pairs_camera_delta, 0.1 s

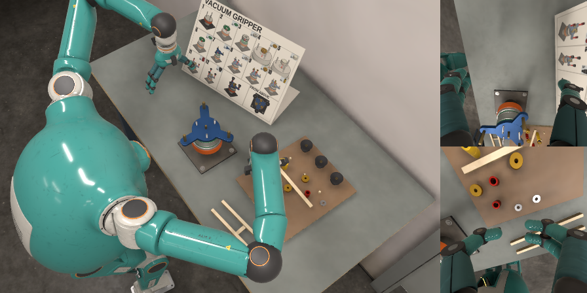R 113 117 1315, 0 51 86, 30 82 -49, 33, tips 0 -26 129, 12 24 130, -12 24 130. L -163 -230 1439, 0 51 86, 82 -49 30, 126, tips 0 84 140, 12 -83 141, -12 -83 141. Base. Camera 1284, 0 -51 -86

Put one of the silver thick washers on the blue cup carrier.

R: position x=+3 y=+5 z=+6 rotation rx=+0.0 ry=-4.1 rz=-7.5 grip=+1 thumb thumb_x=+0 thumb_y=+0 thumb_z=+1 index index_x=+0 index_y=+0 index_z=+0 middle middle_x=+0 middle_y=+0 middle_z=+0 | L: position x=+0 y=+0 z=+0 thumb thumb_x=+0 thumb_y=+1 thumb_z=+0 index index_x=+0 index_y=+1 index_z=+0 middle middle_x=+0 middle_y=+0 middle_z=+0 | base forward=+0 left=+0 turn_left=+0.0
